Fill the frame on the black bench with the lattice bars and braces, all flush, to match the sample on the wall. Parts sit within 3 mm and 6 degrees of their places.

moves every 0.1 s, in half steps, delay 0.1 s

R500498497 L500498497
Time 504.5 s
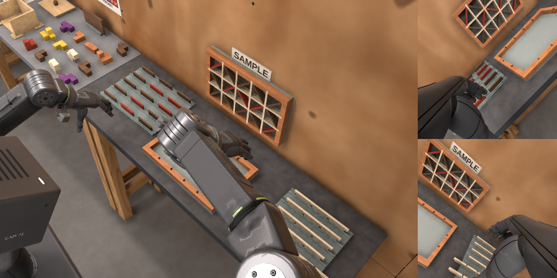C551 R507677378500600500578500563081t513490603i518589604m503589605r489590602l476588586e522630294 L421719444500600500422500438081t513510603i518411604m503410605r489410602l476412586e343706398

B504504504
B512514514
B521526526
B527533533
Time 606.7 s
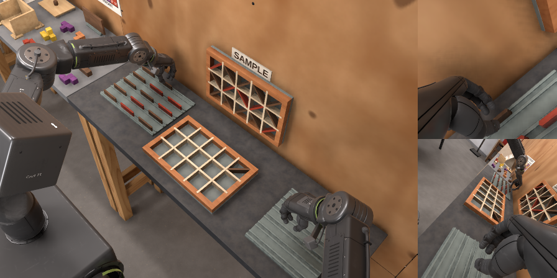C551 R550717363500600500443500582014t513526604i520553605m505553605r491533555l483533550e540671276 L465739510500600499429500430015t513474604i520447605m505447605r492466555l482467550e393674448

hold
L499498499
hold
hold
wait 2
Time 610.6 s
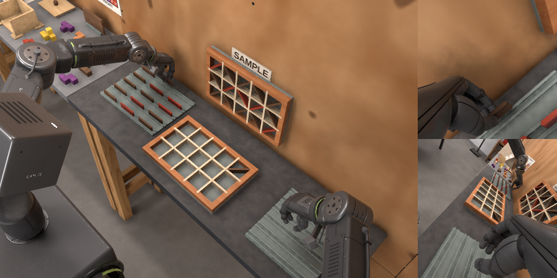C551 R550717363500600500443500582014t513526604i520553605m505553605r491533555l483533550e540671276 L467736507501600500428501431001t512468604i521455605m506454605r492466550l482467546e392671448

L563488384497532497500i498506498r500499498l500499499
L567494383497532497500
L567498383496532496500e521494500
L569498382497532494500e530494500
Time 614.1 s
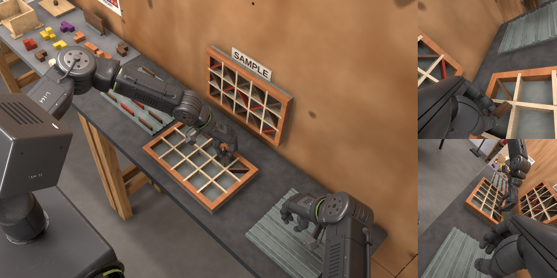C551 R550717363500600500443500582014t513526604i520553605m505553605r491533555l483533550e540671276 L513739430503600493400503501002t512468604i520454606m506454605r492465547l482465543e418671443

L499500501510496499500
L499500501508492500500
L501500501506488500500
L501502501504488499500
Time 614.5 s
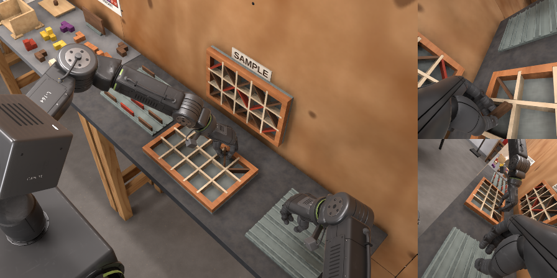C551 R550717363500600500443500582014t513526604i520553605m505553605r491533555l483533550e540671276 L513740430503600498400503499002t513468604i520454606m506454605r492465547l482465543e420669442

L497502500503496500500
L494502500503504500500
L492502500503510500500
L492502500501510499500
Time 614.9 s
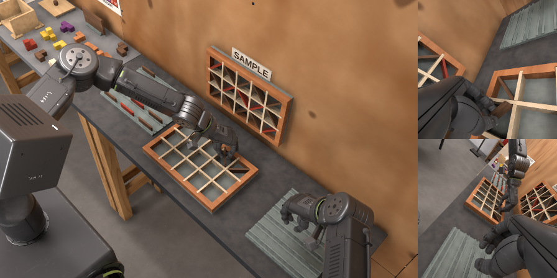C551 R550717363500600500443500582014t513526604i520553605m505553605r491533555l483533550e540671276 L513740430503600500400503497002t513468604i520454606m506454605r492465547l482465543e420668442

L493504498501506499500
L495506497500500500500
L495512497501496501500
L495518497
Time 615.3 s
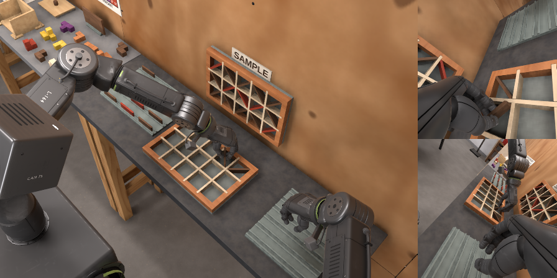C551 R550717363500600500443500582014t513526604i520553605m505553605r491533555l483533550e540671276 L513741430503600501400503500001t513468604i520454606m506453605r492465547l482465543e420668442

L496522498
L494520500
L494514500
hold
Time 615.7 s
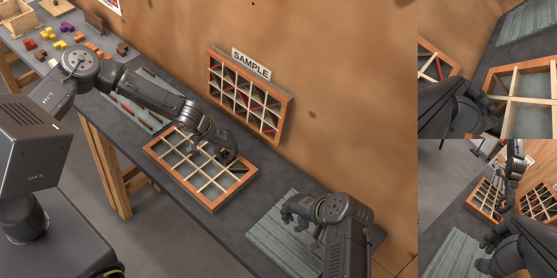C551 R550717363500600500443500582014t513526604i520553605m505553605r491533555l483533550e540671276 L513744430503600502400503499001t513467604i520454606m506453605r492465547l482465543e421670442

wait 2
L497498500500500500500
hold
Lm498508496r499499500
hold
Lt501493498i499504499m499505498
L496502501t501499500i500501500m501501500r501500500
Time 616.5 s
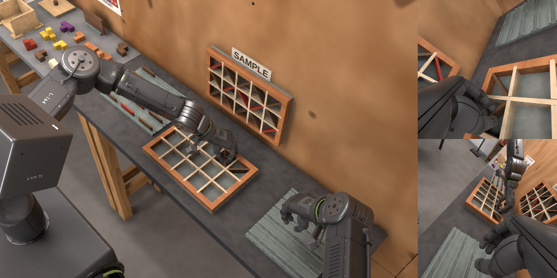C551 R550717363500600500443500582014t513526604i520553605m505553605r491533555l483533550e540671276 L513743430503600502400503499001t512468604i520454606m505454605r491464547l482465543e421670442

L496504501t500501500i500499500m501499500r501501500
Lt500501500i500498500m501498500
Lt500502500m500497500
Lt500503500i500497500m500497500
Lt500504500i500494499m500493500r500500501l500500501
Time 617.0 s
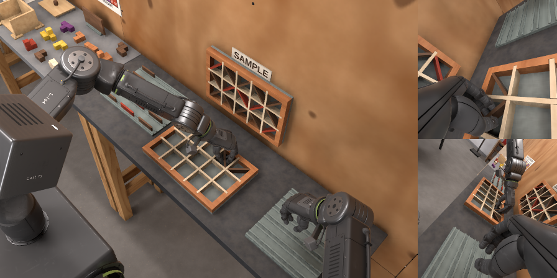C551 R550717363500600500443500582014t513526604i520553605m505553605r491533555l483533550e540671276 L513744430503600502400503499006t513470605i520451606m506452605r492465547l482465543e421670442

Lt500504500i500495499m500493500r500501503l500501503
Li500497500m499492501
Lm499492502r499501505l501501504
Lm499492502l500500503
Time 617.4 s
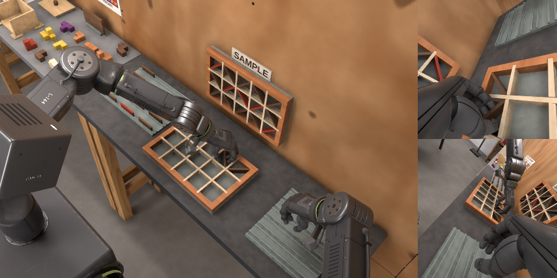C551 R550717363500600500443500582014t513526604i520553605m505553605r491533555l483533550e540671276 L513744430503600502400503499013t512474605i520446606m506450604r492466550l482466546e421670442

L501498501m499491502r500500503
L500488503r500500502l500500501
L498472504m499490503r500500502l500500501
L491456516500496500500m499490503
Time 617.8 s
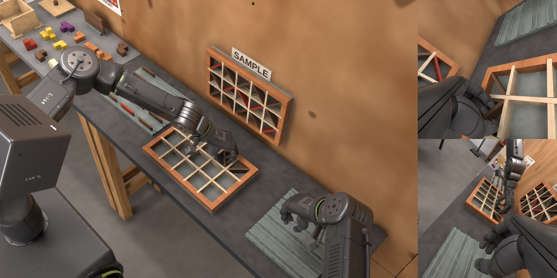C551 R550717363500600500443500582014t513526604i520553605m505553605r491533555l483533550e540671276 L512744429503600502400503499014t513474605i520446606m505450604r492466554l482466548e421670442

L471452542500490500500m500495502
L451454571500482500500m501500500e442472517
L432468595499478501500m501505499l501501501e427482520
L425482611499474501500m500506499e425492519
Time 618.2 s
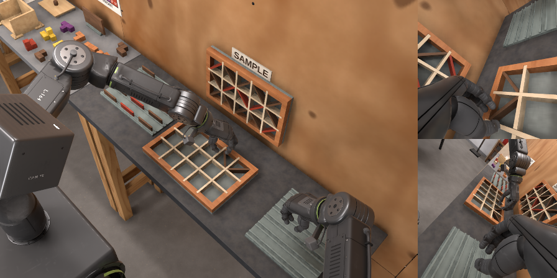C551 R550717363500600500443500582014t513526604i520553605m505553605r491533555l483533550e540671276 L508736437503600502400503493018t513474605i520446606m505441606r492466555l482466549e412666444

L421494616499474501500e425498516
L421498619499472501500
L420498620500472500500
L420496620500472500500
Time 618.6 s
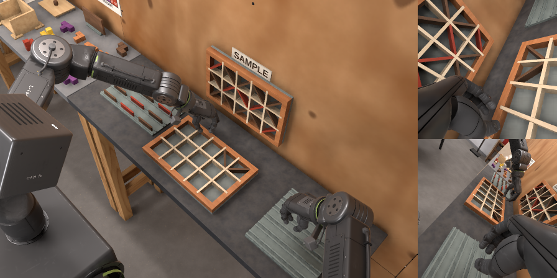C551 R550717363500600500443500582014t513526604i520553605m505553605r491533555l483533550e540671276 L497735453502600501402503480016t513475605i520446606m505446606r492466555l482467550e403665446

L421496616500472500500e445506504
L422496613499472501500
L423500615500472503500
L423500615500472503500
